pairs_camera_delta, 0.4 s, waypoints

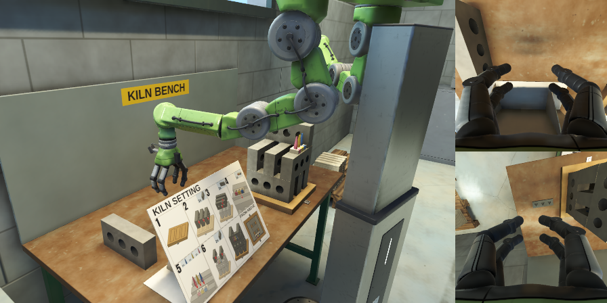R 431 -265 1526, -2 94 35, -67 25 -70, 24, tips 18 -20 146, 18 20 146, -18 23 147, -18 -23 146. L -202 122 1073, -2 93 36, 57 -29 77, 66, tips 19 41 146, 18 -41 146, -18 -41 146, -18 41 147. Base. Camera 681, 3 -94 -35

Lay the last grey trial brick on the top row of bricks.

R: position x=+0 y=+0 z=+0 grip=+1 thumb thumb_x=+0 thumb_y=+0 thumb_z=+0 index index_x=+0 index_y=+0 index_z=+0 middle middle_x=+0 middle_y=+0 middle_z=+0 ring ring_x=+0 ring_y=+0 ring_z=+0 | L: position x=-105 y=+72 z=-102 rotation rx=-0.3 ry=-0.2 rz=+0.5 grip=+1 thumb thumb_x=+0 thumb_y=+0 thumb_z=+0 index index_x=+0 index_y=+0 index_z=+0 middle middle_x=+0 middle_y=-1 middle_z=+0 ring ring_x=+0 ring_y=+0 ring_z=+0 | base forward=+0 left=+0 turn_left=+0.0
